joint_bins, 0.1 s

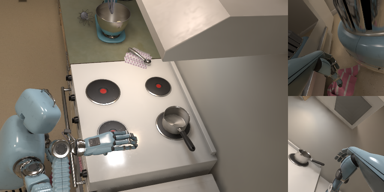R joints 113 99 -15 127 -103 93 -126, 522 -231 1128, 52 -1 -85, 85 0 52, 108, tips 16 23 126, 25 155 127, 7 155 127, -11 156 122, -28 156 103. L joints 32 61 -95 88 111 17 -73, 228 248 211, -18 30 -94, -47 81 35, 44, tips 16 -59 128, 25 -119 127, 7 -119 127, -11 -120 123, -28 -122 107. Torso joints 96. Camera 283 -840 2183, 29 60 -74, 95 -26 16

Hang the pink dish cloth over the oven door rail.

129 127 130 128 129 131 128 255 128 128 128 128 128 128 128 128 128 128 128 128 128 128 128 127 129 130 129 130 129 124 102 128 128 128 128 128 128 128 128 128 128 128 128 128 128 128 126
